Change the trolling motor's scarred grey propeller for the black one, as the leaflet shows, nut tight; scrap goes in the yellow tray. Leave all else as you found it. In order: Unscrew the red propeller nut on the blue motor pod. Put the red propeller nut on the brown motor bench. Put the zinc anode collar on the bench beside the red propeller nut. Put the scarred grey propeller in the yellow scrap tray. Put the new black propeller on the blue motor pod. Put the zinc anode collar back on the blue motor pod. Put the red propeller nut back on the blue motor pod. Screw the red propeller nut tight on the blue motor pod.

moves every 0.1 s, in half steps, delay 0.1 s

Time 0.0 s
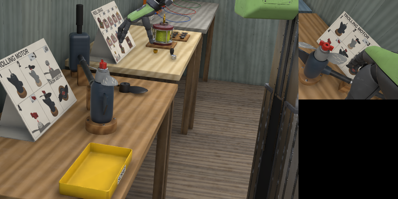C522 R495603669500600500401500487096t515488623i521606624m504606625r487607622e522489703

hold
Rm500498500
Ri498500500m500481499r500489501
Ri496500500m500456485r500458494
Ri495500500m502446462r502437467
Rm502461457r503451448
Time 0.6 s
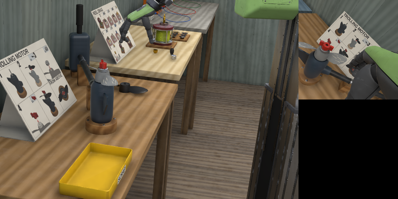C522 R495603669500600500401500487085t515488623i518605624m504571616r487575619e522489703

Ri498500500m502484470r502480459
Rr501497481
Rm500499494r500499493
Rt500501500i500499500m500500496r500500494
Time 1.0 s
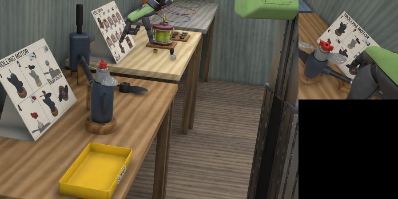C522 R495603669500600500401500488072t515488623i515605624m506544578r490540571e522489703

R505494496503494501500t500509501i500491501m500500497
R509484492508484503500t500514501i500488501
R519470488514472507500t500508502i500492502
R525458483515464509500t500520501i500480501m500500497r500500498
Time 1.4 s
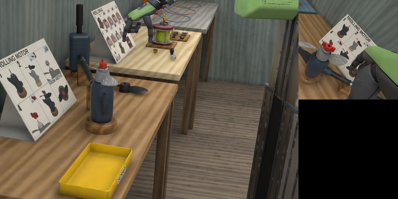C522 R496601668498600504402499480056t515499624i515595625m506544574r490540566e523488704

R525456487501474508500t500503500i500497500m500499500r500500501
R520464496478492509500t500514500i500487500m500500499r500500499
R515476500458510509500t500495499i500506499m500500501r500500501
R509486501449522508500t500507499i500491499m500500499r500500499
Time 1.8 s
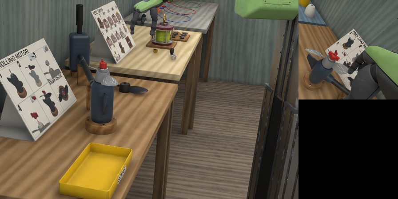C522 R500593665491600498406490468038t515511625i515582626m506543573r490540565e535488718

R502494506453530511500t500493499i500507499m500500501r500500501
R492498512461536515500
R491504519470538517500
R491510525477540516500t500498500
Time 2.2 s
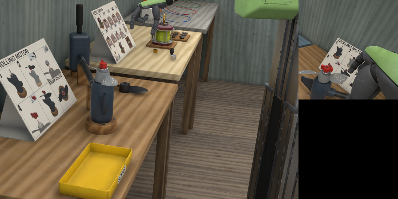C522 R499591667478593470403475495046t515505624i515588625m506543574r490540566e561516740

R494516526482540514500
R496522526487540510500
R497528514492538506500
R499532498494534502500
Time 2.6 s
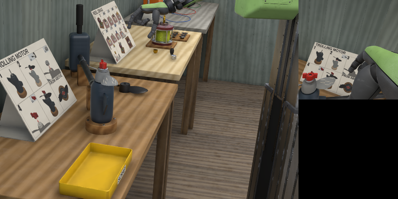C522 R497595672461586468409468525047t515504625i515589625m506543574r490540566e584551740

R498530479493528499500
R493522462491522495500
R484510448492514492500
R472490434500504494500
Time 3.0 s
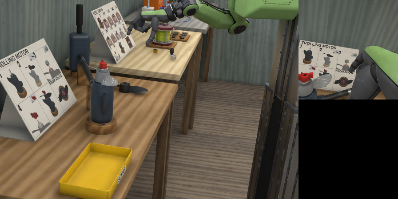C522 R496600667457586472415472544047t515504625i515589625m506543574r490540566e596587715

R461472428508492492500
R451466431518482492500
R443476442525474487500
R430506453534466477500
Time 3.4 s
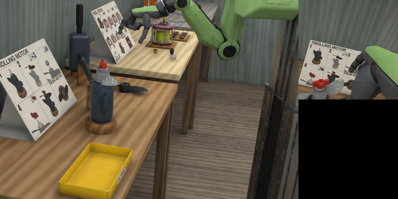C522 R489596655462589474411473538047t515504625i515589625m506543574r490540566e583606681

R423532463536462467500
R428542469533462464500
R440536476526466469500
R455526482518474477500
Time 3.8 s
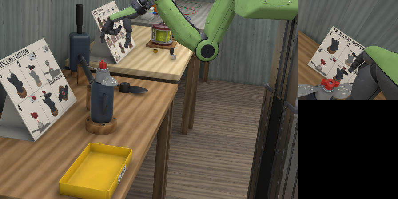C522 R474602646490599492401490505047t515504625i515589625m506543574r490540566e560604662

R473516488513480486500
R487508495
R495502498502496499500
R500500500500500500500
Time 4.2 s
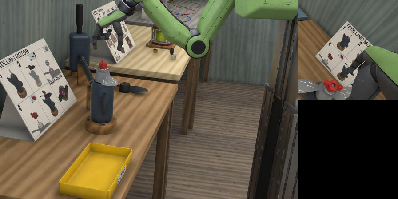C522 R469605645500600500400500493047t515504625i515589625m506543574r490540566e550601658

hold
R503502497500500500500
R508514483500492500500
R515528470500486500500
R518546466500486500500
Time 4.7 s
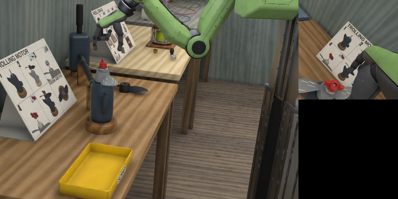C522 R470606643500600500400500491047t515504625i515589625m506543574r490540566e551601657

R514554470500488500500
R508548483
R506534493
R514520496500498500500
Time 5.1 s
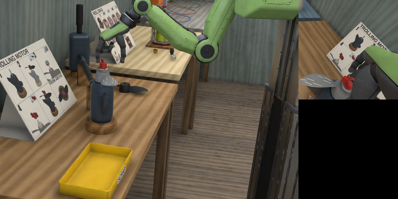C522 R473616638500600500402500482047t515504625i515589625m506543574r490540566e558604653

R524508496
R529500501
R529500507
R526500511500502500500
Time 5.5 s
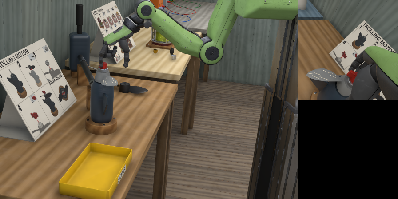C522 R477618637500600500402500481049t515504625i515593625m506543574r490540566e563605653

R530500514500504500500i500491501
R532500515i499486502
R535498516499504498500i498480503
R536498513i498473504
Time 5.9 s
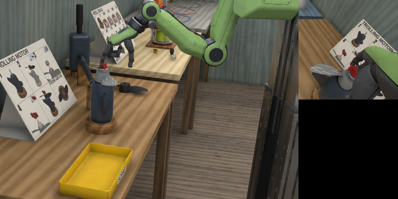C522 R480618639500600500402500483056t515504625i518607622m506543574r490540566e567606654

R536498513500502500500i497469504
R524498510i499480500
Ri499502500
Ri500511500
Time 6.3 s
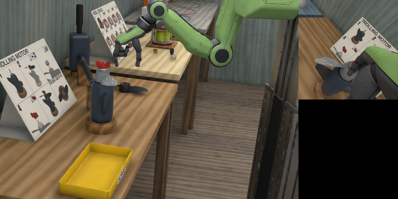C522 R487618641500600500401500484041t515504625i515577626m506543574r490540566e572607655

Ri500512500
hold
hold
hold
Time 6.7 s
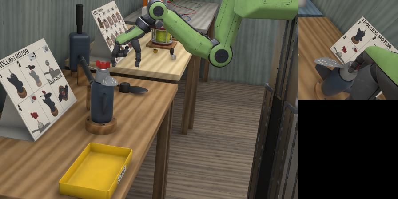C522 R486618641500600500401500484047t515505625i515589626m506543574r490540566e572607655

R499500498
hold
R502498499
hold
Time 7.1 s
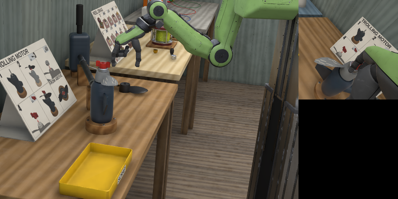C522 R486618641500600500401500484047t515504625i515589626m506543574r490540566e571607655

hold
R497500512500506500500
R492498534500516500500
R478498540500518500500
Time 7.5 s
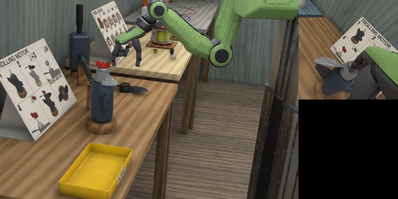C522 R486618642500600500401500486047t515504625i515589626m506543574r490540566e571607656

R456498534500516500500
R442500516
R443500498
R454498478500494500500
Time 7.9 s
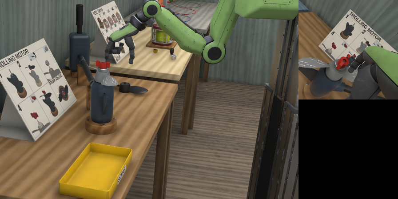C522 R478618648500600500400500497047t515504625i515589626m506543574r490540566e564606662

R467498464500486500500
R488498457501482502500
R512498456501480502500
R536498467500486500500
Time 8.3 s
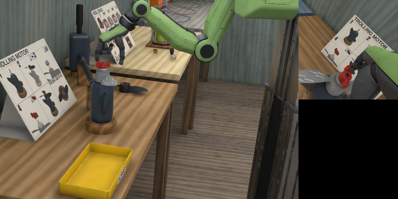C522 R471617642500600500401500489047t515504625i514588626m506543574r490540566e558604656

R552500484500492500500
R553500508500502500500i502498500
R543498530500512500500i502496500
R516498543500518500500i501494500
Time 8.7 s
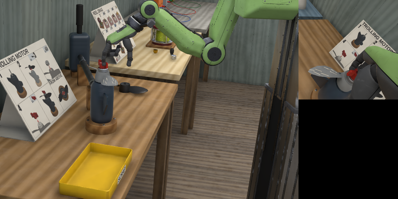C522 R480617639500600500401500483050t515504625i515594625m506543574r490540566e566606654

R487500547500520500500i499494500
R462500533500516500500i498495501
R447500514i498499500
R448500490500496500500i498502500
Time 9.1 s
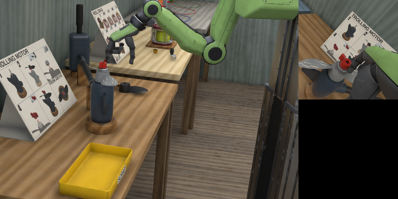C522 R479617647500600500400500495045t515504625i516585625m506543574r490540566e565606661

R461500469502488499500i499505500
R484500457500482500500i500508500
R510500452500482500500i501506500
R536498463500484500500i502504500
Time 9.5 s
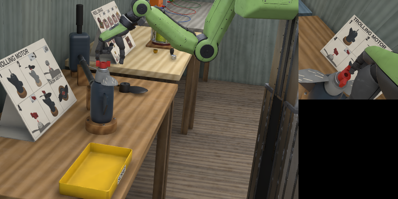C522 R471617643500600500401500489046t515504625i513587626m506543574r490540566e558604657

R554498484
R553500508500502500500
R541500530500512500500i502495500
R515498541500518500500
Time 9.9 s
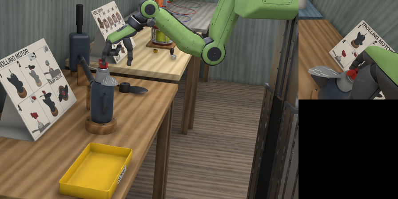C522 R480617639500600500401500483051t515504625i515596625m506543574r490540566e565606654

R489500546500520500500i499493500
R465500535500516500500
R446500516i498498500
R446498490502498499500i497502500
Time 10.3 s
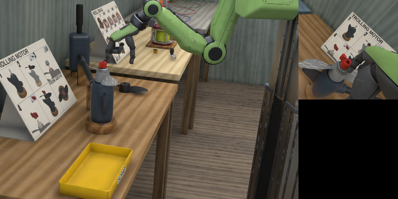C522 R479617647500600500400500495046t515504625i517586625m506543574r490540566e565606661

R458500468502488499500i497505500
R484500457500482500500i498507500
R512500451500482500500i500506500
R537498465500486500500i501504500
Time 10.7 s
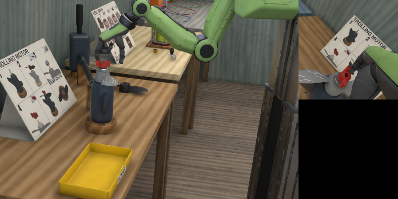C522 R471617642500600500401500489047t515504625i513587625m506543574r490540566e558604656

R552498484500492500500i502501500
R551498509500500500500i503498501
R541500530500510500500i503495501
R518500542500518500500i502492501
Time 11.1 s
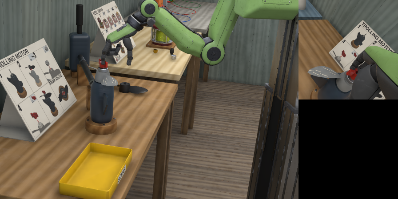C522 R480616639500600500401500483051t515504625i514596625m506543574r490540566e565606654

R490500548500520500500i499492500
R463500535499516498500i498494500
R446500516
R447500492500498500500i497502500
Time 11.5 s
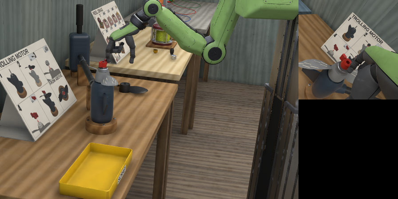C522 R479616647500600500400500494045t515504625i517585626m506543574r490540566e564606660

R459500470500488500500i498505500
R484500457500482500500i499507500
R512498451500480500500i501506500
R537498465500484500500
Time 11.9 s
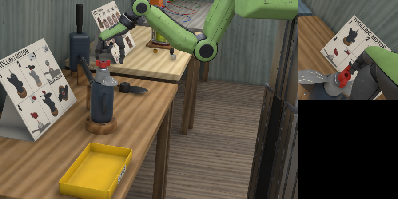C522 R471616642501600500401501489046t515504625i513587626m506543574r490540566e558604656

R554498484i502501500
R551500509498502501500i502498500
R541500530500512500500i502495500
R518500542500518500500i501493501
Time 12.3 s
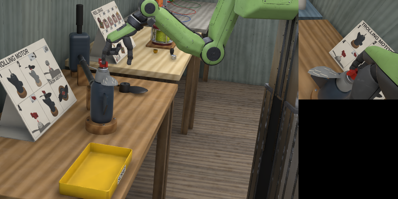C522 R480616639500600500401500483051t515504625i515596625m506543574r490540566e565606654

R489500546500520500500i499493500
R462500533500516500500i498495500
R445500514i498499500
R449500491500498500500i498502500
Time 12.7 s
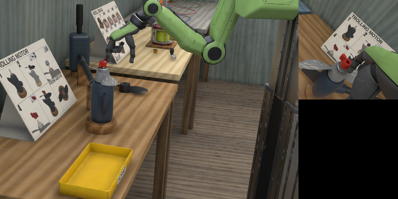C522 R479616647500600500400500495045t515504625i517585625m506543574r490540566e564606660

R460500473500490500500i499504500
R481498465500486500500i500503500
R499498468500486500500
R511500476500488500500
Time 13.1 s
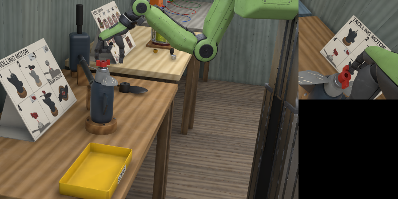C522 R471616642500600500401500490047t515504625i515588625m506543574r490540566e557604657

R515500483500492500500
R501502493
R481504501500502500500
R467506510500506500500
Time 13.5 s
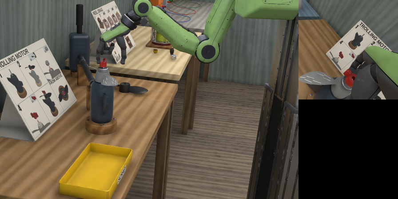C522 R473616639500600500401500484047t515504625i515589625m506543574r490540566e558604654

R465508515500508500500
R475508513
R490504507500504500500
hold
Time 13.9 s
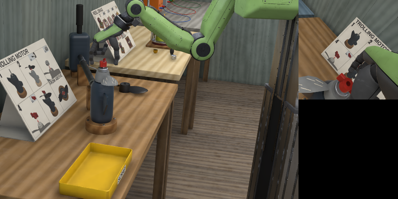C522 R466618641501600500401501488047t515504625i515589625m506543574r490540566e554602656

hold
hold
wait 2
R497500499
hold
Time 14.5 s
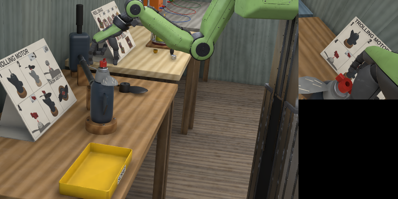C522 R466618641501600500401501489047t515504625i515589625m506543574r490540566e554602656

hold
hold
Rt500504500i500495500
Rt500511500i500488500
Rt500511500i500488500
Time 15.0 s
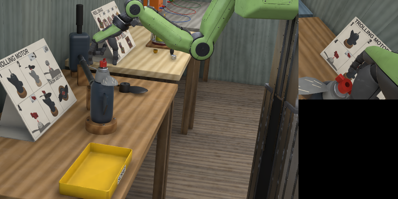C522 R466618641500600500401500489044t515506625i515586625m506543574r490540566e554602656

Rt500510500i500488500
Rt500509500i500488500
Rt500509500i500488500
Rt500509500i501488500
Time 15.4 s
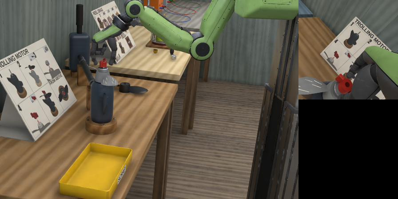C522 R466618641501600500401500489022t515520625i515570626m506543574r490540566e554602656

Rt500511500i500494500
Rt500503499i500498499
Rt500503498i500493497m500500499r500500499
Rt501508497i502487496m500500497r500500497
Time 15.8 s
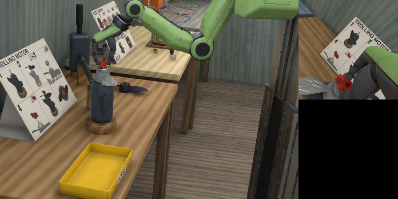C522 R466618641501600500401500489013t515526625i515564626m506544574r490540566e554602656

Rt501513496i502484495
Rm500500497r500500497
Rt501514496m500500497r500500497
Rt501514497m500500497
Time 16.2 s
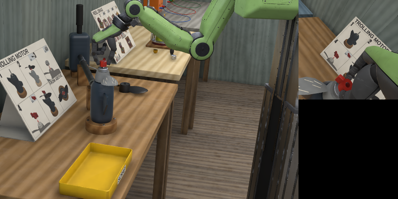C522 R466618641500600500401500489012t515527624i515562625m506544571r490540562e554602656

R502498499m500500497r500500497
R502496499m500500497
R502492499i502485495m500500497r500501497
R502490499
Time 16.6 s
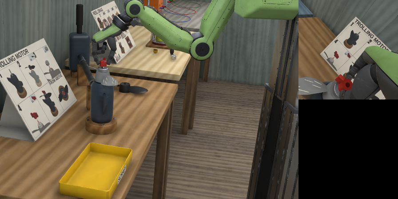C522 R466618641501600500401501489012t515527624i515562625m506544567r490540559e554602656

R500488500m500500497r500501498
R500484500
R500476500
R503470503m500501499r500501499
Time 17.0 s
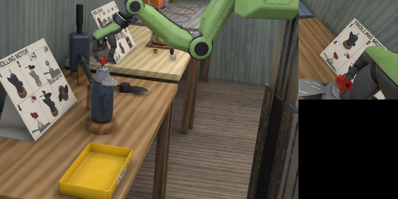C522 R466615641500600500401500489012t515527624i515562625m506544564r490542557e552602656

R518470516500506500500
R536478533500514500500
R559494558500522500500
R579512575500530500500
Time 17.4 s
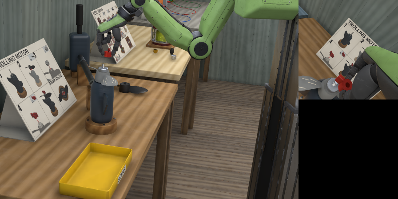C522 R471609646500600500400500496012t515527624i515562625m506545563r490542556e553602658

R592536589500538500500
R595558592500538500500
R585586583502530499500
R573610569502520499500
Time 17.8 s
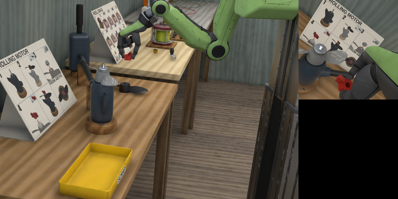C522 R490618664500600500402500521012t515527624i515562625m506545563r490542556e572606676

R556628555
R541638541500500500500
R524646525500490500500
R509648511500486500500
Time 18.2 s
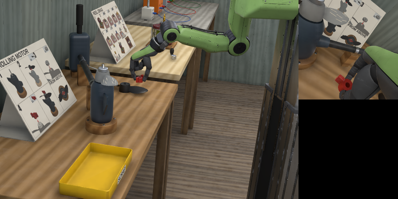C522 R501646675500600500403500526012t515527624i515562625m506545563r490542556e594603688

R501634502500486500500
R497614499501490502500
R497588499501492502500
R500564500
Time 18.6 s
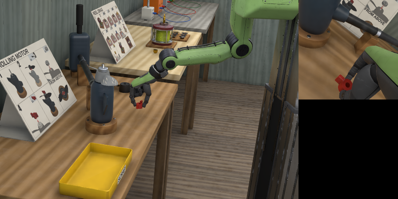C522 R501673675500600500401500517012t515527624i515562625m506545563r490542556e596605683

R498538501500498500500
R499520498
hold
hold
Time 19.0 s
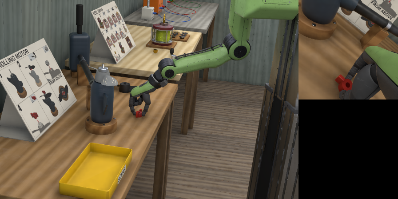C522 R501680675500600500401500515012t515527624i515562625m506545563r490542556e593606681

hold
Rt502510498i502489497
R500500500t500503499i500497499
Rt500499500i500501500
R500498500t500498500i500502500
R500484500t500497500i500503500
R498466501500502500500t500496500i500505500m500500501
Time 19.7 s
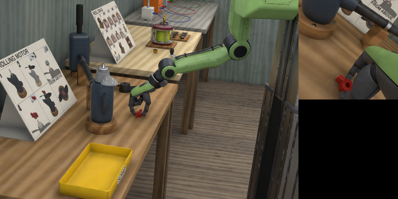C522 R501680675500600500401501515016t515525624i515564625m506545563r490542556e593606681

R500442500500504500500t500489500i500514500m500501504r500498505
R502420499500506500500t501491500m500500506r500497506
R500394500500508500500m500500506r500499507
R500376500500512500500m500499505r500500505
